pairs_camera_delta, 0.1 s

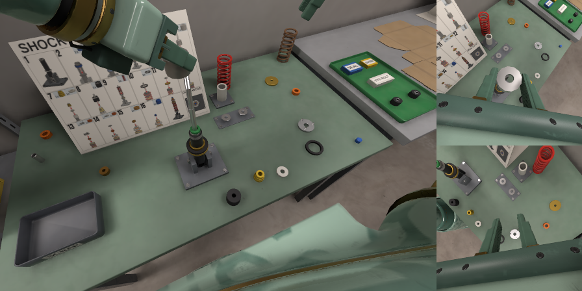R 195 -300 416, -34 49 80, 10 -83 55, 28. L -64 -132 279, 41 -8 91, 81 49 -32, 39. Camera 544, 0 -55 -84

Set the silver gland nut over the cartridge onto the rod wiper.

R: position x=+0 y=+0 z=+0 | L: position x=+8 y=-6 z=+12 rotation rx=+0.3 ry=+0.0 rz=-0.2 grip=-10
